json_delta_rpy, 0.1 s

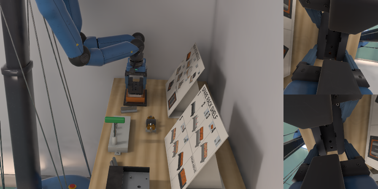R 443 124 949, 0 14 -99, 100 1 0, 80. L 442 203 942, 0 -37 -93, -100 -1 0, 80. Base. Camera 499 -1695 1700, -1 92 -40, 100 3 4

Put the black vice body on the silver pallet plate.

{"right": {"position": {"x": 0.2, "y": 0.0, "z": -1.7}, "grip": 0.75}, "left": {"position": {"x": -0.3, "y": -0.8, "z": -2.7}, "grip": 0.74}}
